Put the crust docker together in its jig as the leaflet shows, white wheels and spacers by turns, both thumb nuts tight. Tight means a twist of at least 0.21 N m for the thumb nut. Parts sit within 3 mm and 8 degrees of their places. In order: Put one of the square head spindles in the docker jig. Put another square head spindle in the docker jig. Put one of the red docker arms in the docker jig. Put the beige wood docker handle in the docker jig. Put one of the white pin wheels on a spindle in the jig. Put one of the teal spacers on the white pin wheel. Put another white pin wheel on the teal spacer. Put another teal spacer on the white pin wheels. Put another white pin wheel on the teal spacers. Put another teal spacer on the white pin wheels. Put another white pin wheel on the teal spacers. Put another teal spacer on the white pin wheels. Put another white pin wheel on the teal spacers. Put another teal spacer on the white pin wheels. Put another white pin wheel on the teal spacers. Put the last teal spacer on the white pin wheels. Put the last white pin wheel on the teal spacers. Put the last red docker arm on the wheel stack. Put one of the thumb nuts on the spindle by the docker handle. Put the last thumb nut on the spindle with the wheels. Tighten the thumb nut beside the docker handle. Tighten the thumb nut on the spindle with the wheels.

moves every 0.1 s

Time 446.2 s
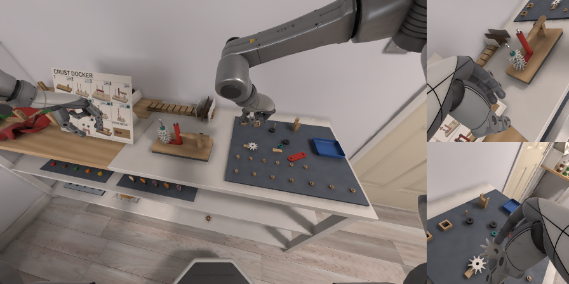C545 R535589366499596527598495520017t515524624i519566626m507548568r489546560e583505325 L399585346501600500439500421030t515472635i526426636m507426635r489456571e352521248 E500546

R465499505499482498500
R462499505499483499500
R462499505499483499500
R462499505499482499500
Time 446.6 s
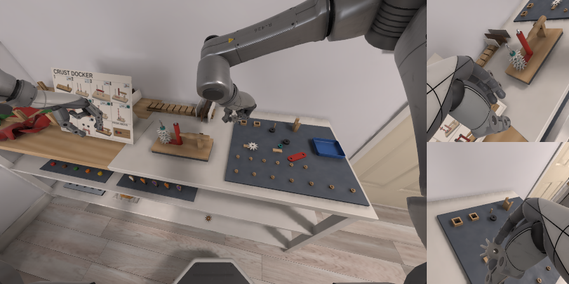C545 R518589368495597524590493544017t515524624i519566626m507548568r489546560e573505327 L399585346500600500439500421030t515472635i526426636m507426635r489456571e352521248 E500546

R462498505499482499500
R463497505499482498500
R463498505499482498500
R463500505499482499500
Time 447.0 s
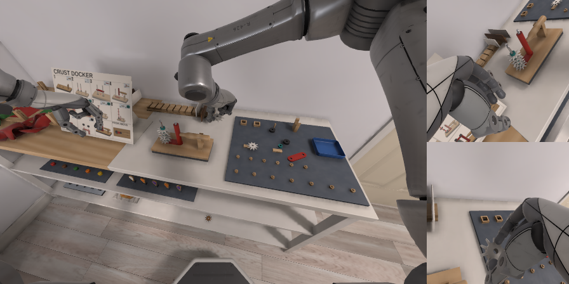C545 R502588370493598520575492566017t515524624i519566626m507548568r489546560e563506328 L399584346500600500439500421030t515472635i526426636m507426635r489456571e352521248 E500546

R462500505499482499500
R463499505499482499500
R462498505499482499500
R462498505499483499500
